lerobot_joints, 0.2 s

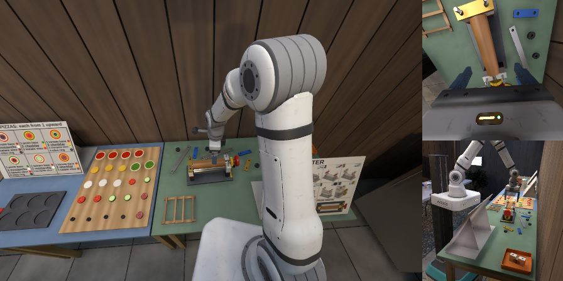R joints -31 28 118 1 34 112, 451 241 182, 0 1 -100, 99 16 0, 98. Torso joints 602. Base. Camera 0 166 810, 64 13 -76, 20 -98 0
{"j1.pos": -31.5, "j2.pos": 27.6, "j3.pos": 118.1, "j4.pos": 0.7, "j5.pos": 34.1, "j6.pos": 111.5, "grip.pos": 89, "t1.pos": 602.3, "forward.pos": 0.0, "left.pos": 0.0, "turn_left.pos": 0.0}

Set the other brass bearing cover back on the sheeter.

{"j1.pos": -23.2, "j2.pos": 26.6, "j3.pos": 118.9, "j4.pos": -0.1, "j5.pos": 34.5, "j6.pos": 107.9, "grip.pos": 89, "t1.pos": 602.3, "forward.pos": 0.1, "left.pos": 0.0, "turn_left.pos": 0.0}
